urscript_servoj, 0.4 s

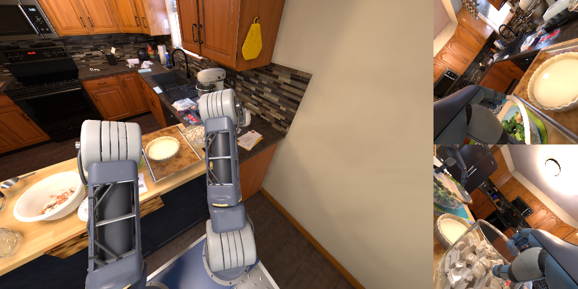R joints 26 42 -25 93 92 73 -126, 733 -385 1184, 38 25 -89, 79 42 45, 27, tips 10 32 105, 19 71 92, 4 71 94, -12 70 92. L joints -34 42 -36 102 -57 -26 67, 823 15 1140, 25 -7 -97, -93 25 -26, 81, tips 13 10 103, 18 -89 104, 3 -89 105, -11 -90 102. Torso joints 705. Camera 132 -48 1701, 60 -41 -69, -56 -83 0
servoj([0.4512, 0.7414, -0.4305, 1.6278, 1.6098, 1.2705, -2.1912]) # right
rq_move(170) # right
set_thumb([0.010, 0.032, 0.105]) # right
set_index([0.019, 0.071, 0.092]) # right
set_middle([0.004, 0.071, 0.094]) # right
set_ring([-0.012, 0.070, 0.092]) # right
servoj([-0.5887, 0.7320, -0.6249, 1.7857, -0.9862, -0.4478, 1.1684]) # left
rq_move(0) # left
set_thumb([0.013, 0.010, 0.103]) # left
set_index([0.018, -0.089, 0.104]) # left
set_middle([0.003, -0.089, 0.105]) # left
set_ring([-0.011, -0.090, 0.102]) # left
set_torso([0.705])

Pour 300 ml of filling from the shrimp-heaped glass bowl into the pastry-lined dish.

servoj([0.5761, 0.8009, -0.4360, 1.5854, 1.6471, 1.3243, -2.2270]) # right
rq_move(217) # right
set_thumb([0.011, 0.053, 0.097]) # right
set_index([0.019, 0.068, 0.088]) # right
set_middle([0.004, 0.070, 0.094]) # right
set_ring([-0.011, 0.066, 0.089]) # right
servoj([-0.5894, 0.7334, -0.6259, 1.7864, -0.9830, -0.4491, 1.1661]) # left
